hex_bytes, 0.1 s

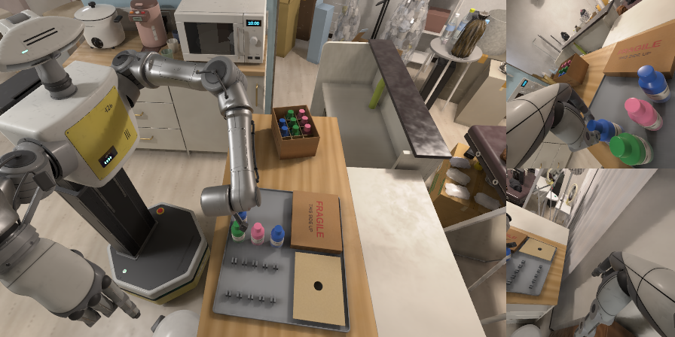R -238 470 115, 0 100 0, 88 0 -48, 71, tips 9 -10 133, 17 108 136, 6 47 81, -11 43 72. L -43 781 459, -16 98 12, -60 0 -80, 11, tips 15 -31 134, 17 -67 136, 7 -49 67, -11 -46 60. Base. Camera 900, 0 78 62, 100 0 0

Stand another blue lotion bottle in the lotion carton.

8008008008008008004E78008008008008008008008008008008008007D77FB735800800800FFF800800800800800800800800800800800800800800800
